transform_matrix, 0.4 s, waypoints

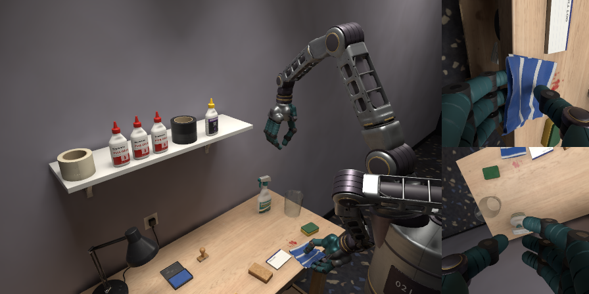R -144 -821 1428, 0 0 -100, 94 -35 0, 24, tips 0 -28 232, 37 25 235, 0 25 234, -37 25 234. L -32 -452 904, 0 -59 -81, -1 -81 59, 38, tips 0 51 243, 37 -15 235, 0 -16 235, -37 -16 235. Camera 1111 103 2103, -60 -68 -42, -75 66 -1
right matrix: 0.346 0.938 -0.001 -0.144 0.938 -0.346 0.004 -0.821 0.003 -0.002 -1.000 1.428; gripper: 0.024; thumb: 0.000 -0.028 0.232; index: 0.037 0.025 0.235; middle: 0.000 0.025 0.234; ring: -0.037 0.025 0.234
left matrix: 1.000 -0.015 -0.004 -0.032 -0.014 -0.807 -0.590 -0.452 0.005 0.590 -0.807 0.904; gripper: 0.038; thumb: 0.000 0.051 0.243; index: 0.037 -0.015 0.235; middle: 0.000 -0.016 0.235; ring: -0.037 -0.016 0.235

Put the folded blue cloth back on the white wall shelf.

right matrix: 0.346 0.938 -0.002 -0.144 0.938 -0.346 0.004 -0.821 0.003 -0.003 -1.000 1.428; middle: 0.000 0.026 0.235
left gripper: 0.029; thumb: 0.000 0.041 0.240; index: 0.037 -0.016 0.235
